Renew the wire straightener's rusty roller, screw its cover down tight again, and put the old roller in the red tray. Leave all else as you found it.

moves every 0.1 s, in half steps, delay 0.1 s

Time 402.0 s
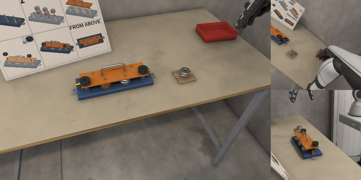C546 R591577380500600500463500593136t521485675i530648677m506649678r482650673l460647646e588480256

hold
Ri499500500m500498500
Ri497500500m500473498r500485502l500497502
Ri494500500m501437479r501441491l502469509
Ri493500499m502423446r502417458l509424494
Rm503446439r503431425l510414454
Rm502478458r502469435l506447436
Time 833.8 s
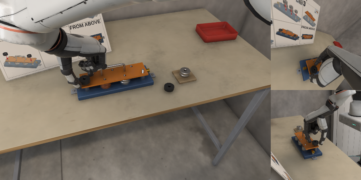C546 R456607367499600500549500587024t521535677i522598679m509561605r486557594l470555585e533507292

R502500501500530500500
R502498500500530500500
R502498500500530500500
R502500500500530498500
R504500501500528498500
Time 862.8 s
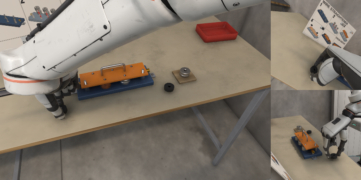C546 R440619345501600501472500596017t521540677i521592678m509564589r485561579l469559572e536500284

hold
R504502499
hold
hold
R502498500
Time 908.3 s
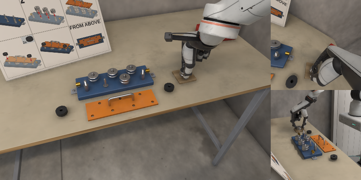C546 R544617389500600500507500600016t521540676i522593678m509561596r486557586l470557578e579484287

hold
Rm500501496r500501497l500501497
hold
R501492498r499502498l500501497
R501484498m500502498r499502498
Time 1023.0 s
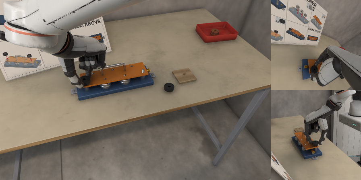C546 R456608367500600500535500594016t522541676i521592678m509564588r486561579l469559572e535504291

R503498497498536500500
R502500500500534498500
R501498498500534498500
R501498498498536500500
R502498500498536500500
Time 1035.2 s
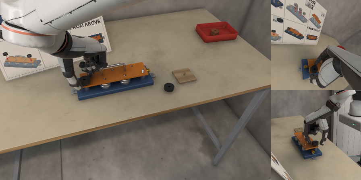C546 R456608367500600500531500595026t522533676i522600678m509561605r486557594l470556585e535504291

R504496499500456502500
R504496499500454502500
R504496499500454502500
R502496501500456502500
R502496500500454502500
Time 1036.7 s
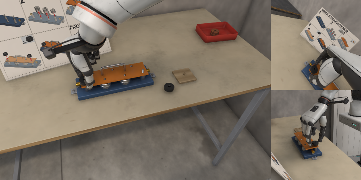C546 R457608367500600500441500581026t522533676i522600678m509561605r486557594l470556585e553492290

Rt500507501i500490500
Rt499511500i500487500
Rt500513500i500493500
Rt500501499i500496498l501500499
Rt501504498i501492497m500500497r500500497l501500497
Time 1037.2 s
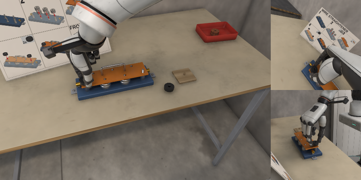C546 R457607367500600499441500581016t521540678i521593680m509561605r486557594l470556585e553492291

Rt501507497i502488496m500499495r500500496l501500496
Rr500500496
Rm500500495r500500496l501501496
Ri501490497m500500495r500500496
Rr500501496l501501497
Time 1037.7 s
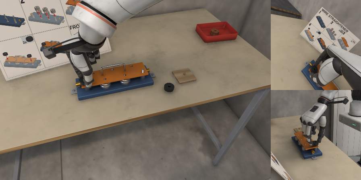C546 R457608367500600499441501581016t522540676i522592678m509561599r486557588l470556579e553492291

Rm500500496r500501496l500501497
Rm500500496r500501496l500501497
hold
R503496497500504500500m500501497r500501497l500501497
R503496497500510500500
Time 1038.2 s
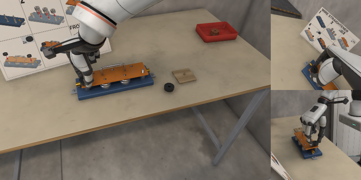C546 R457608367500600499441501581016t522540676i522593678m510561592r486558583l470558575e553492291

R501498498500516500500m500502498r499502498l500501498
R501498498500524500500
R503496497500530500500m500502498r499502499l500501499
R503496497502534500500
R501496498502536500500
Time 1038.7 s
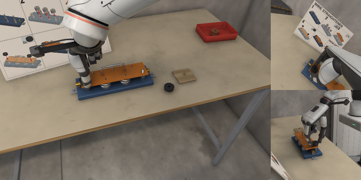C546 R457608367500600499459501591017t521541676i522593678m510564589r486560580l469559572e551493290

R501496498502536500500
R501496498500536500500
R501496498500536500500
R501496498500536498500
R504496499501536498500
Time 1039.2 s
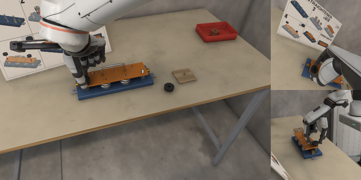C546 R457608367499600499492501600017t521541676i522593678m510564589r485560580l469560572e546496289

R504496499502534500500
R501496498500536500500
R501496498500536498500
R501496498500536498500
R503496497500534500500
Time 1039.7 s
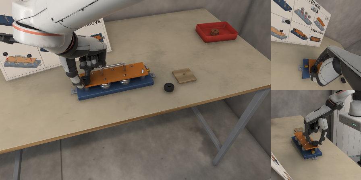C546 R456608367499600500522500598017t522540676i522593678m510564589r485560580l469560572e539501290

R503496497500534500500
R501496498500536498500
R501498498500536498500
R501498498500536500500
R501496498500534500500
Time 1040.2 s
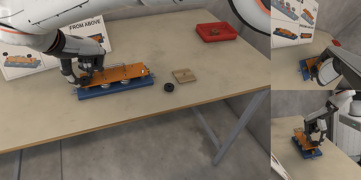C546 R456608367499600500556500583017t522540676i522593678m510564589r485560580l469560572e531508293

R501496498500534498500
R501496498500534498500
R502496500500536500500
R502496500498534500500
R502496500498532500500
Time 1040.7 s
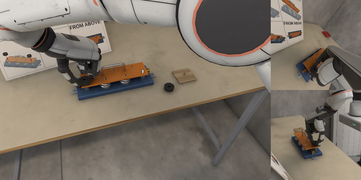C546 R456608367499600501580500560017t522540676i522593678m510564589r485560580l469560572e524518297

R502496500500526500500
R502496500500518500500
R502496500500510500500
hold
R503496497500502500500
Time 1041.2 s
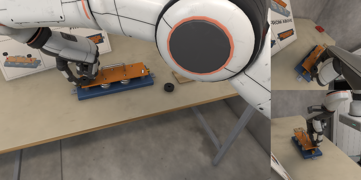C546 R456608367499600500590500544017t521540676i522593678m510564589r485560580l469560572e520527300

hold
R502496500
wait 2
Rt501506499i501492499r500501499
Rt500502500i500497500
Rt500499500i500501500r500499500
Rt500499500r500499500
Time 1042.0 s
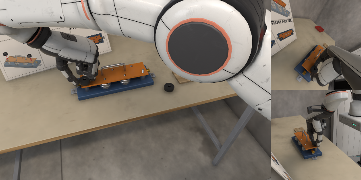C546 R456608367500600500590500543018t521540676i521594678m510564589r486561579l469560572e520527300

Rt500498500i500502500
Rt500497500i500502500
Rt500496500i500504500
Rm500499503r500500502l500499502
Rt500498500m500499508r500499505
Rt500498500m499499508l501497507
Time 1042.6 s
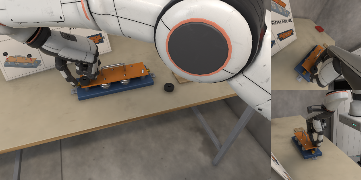C546 R456608367500600500590500543025t521535676i521599678m510564591r486560581l468559573e520527300

Rm499500509r500498509l502496506
R504498499500494500500m500500504l501498507
R503498497500488500500m500500503r500499506l501499505
R501496498500480500500m500500503r500500503l500501504
R502496500500470500500r500500503l501500503
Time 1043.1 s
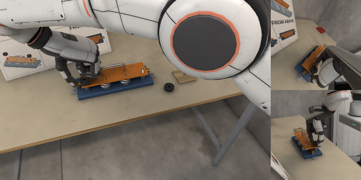C546 R456608367500600500587500549027t521533676i522600678m509563600r486557592l470555583e521526300

R504496499500460500500m500500503
R503496497500456500500m500500503
R503496497500456502500
R503496497500456502500m500499502
R504496499500454502500
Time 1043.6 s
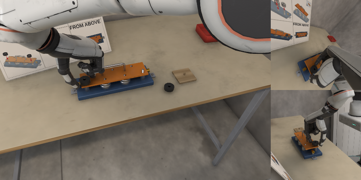C546 R456608367500600499566500575026t521533676i522600678m509562604r486557594l470555585e527513295

R502496500502454501500
R502496500502454501500
R502496500500454502500
R504496499500454502500
R504496499500456502500
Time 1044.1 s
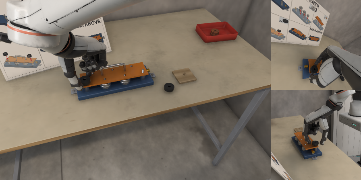C546 R456608367500600500523500597026t521533676i522600678m509561605r486557594l470555585e537502291

R504496499500454502500
R504496501500454502500
R504496501500454502500
R502496500500456502500
R504496499500456502500
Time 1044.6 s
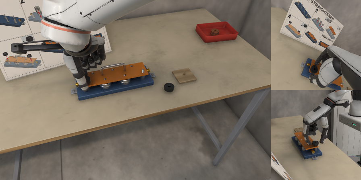C546 R457608367500600500479500598026t521533676i522600678m509561605r486557594l470555585e546495289

R504498499500454502500
R504498501499458502500
R502498501499464502500
R503496503500476502500
R502496501500486502500
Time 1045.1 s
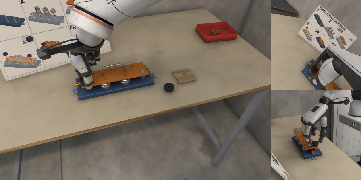C546 R457608367500600500445500583026t521533676i522600678m509561605r486557594l470555585e552492290

hold
hold
R504498499
Rt500502500i499496500
Rt500508500i500491500
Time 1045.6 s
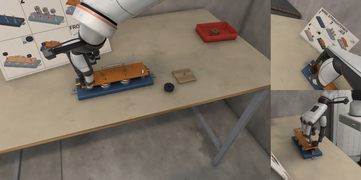C546 R457608367500600500441500581026t521533676i522599678m509561605r486557594l470555585e553492290

Rt500512500i500487500
Rt500511500i500493499
Rt500499500i500496499
Rt501502498i501493497m500500498r500500498l500500498
Rt501506497i502489497m500499495r500500496l501500496
Rt501508498i502489497r500500496
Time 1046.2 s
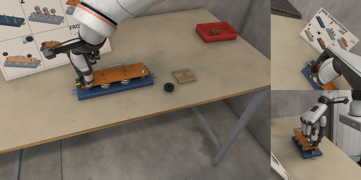C546 R457608367500600500441500581016t521540677i521593679m509562605r486557593l470555584e553492290

Rm500500495r500500496l501501496
Rm500500495r500500496l501501496
Rr500500496
Rm500500496r500501496l500501497
Rm500500496r500501496l500501497
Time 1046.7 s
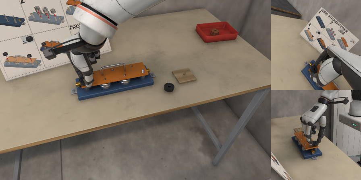C546 R457608367500600500441500581015t521541676i522592678m509561597r486557587l471556578e553492290

hold
R503496497500502500500m500500496r499501496l500501497
R503496497500508500500
R503496497500516500500m500501497r499502498l500501498
R503498497500524500500
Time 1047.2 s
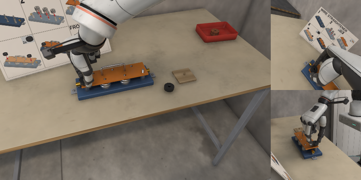C546 R457608367500600500444500583015t521541676i522592678m510561591r486558581l469558573e553492290

R503498497500530500500m500502499r500502499l500501499
R501496498500534500500
R501496498500536500500
R503496497500536500500
R501496498501536498500
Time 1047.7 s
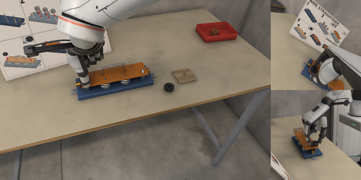C546 R457608367499600499469500595016t521541676i522593678m510563589r486560580l469559572e549494289

R501496498501536498500
R501496498500536498500
R503498497500536500500
R501496498500536500500
R501496498500536498500
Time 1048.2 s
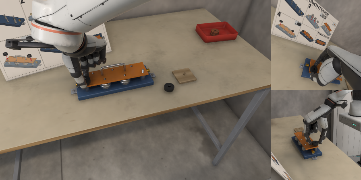C546 R457608367499600500502500600016t521541676i522592678m510563589r486560580l469559572e543497289

R501498498500536498500
R501496498500536500500
R501496498500536500500
R500496498500534498500
R500496498500534498500
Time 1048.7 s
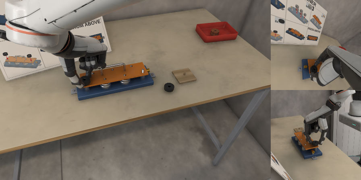C546 R456608367499600500535500594016t521541676i522592678m510563589r486560580l469559572e536503291

R501498498500536500500
R501496498500536500500
R502496500500536498500
R502498500500536498500
R502498500500534500500
